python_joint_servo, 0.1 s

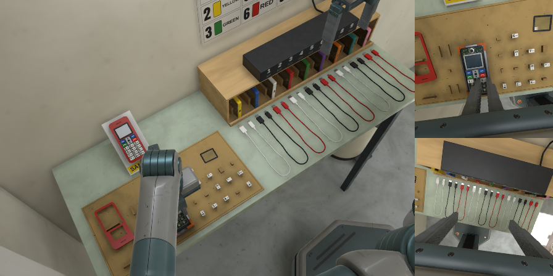R joints 115 29 -86 106 -64 99 -100, 514 -93 276, 0 0 -100, 0 -100 0, 128. L joints 99 78 -101 115 -89 87 31, 483 479 40, 0 0 -100, -9 -100 0, 13. Torso joints 652. Base. Camera 155 559 904, 46 -27 -85, -60 -80 -7
right.servo_j([2.009, 0.499, -1.504, 1.850, -1.122, 1.721, -1.742])
right.gripper.move(0.128)
left.servo_j([1.730, 1.361, -1.763, 2.004, -1.559, 1.524, 0.549])
left.gripper.move(0.013)
torso.move(0.652)
base.move(0.000, 0.000, 0.000)

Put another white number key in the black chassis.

left.servo_j([1.729, 1.359, -1.763, 2.002, -1.558, 1.523, 0.549])
left.gripper.move(0.027)
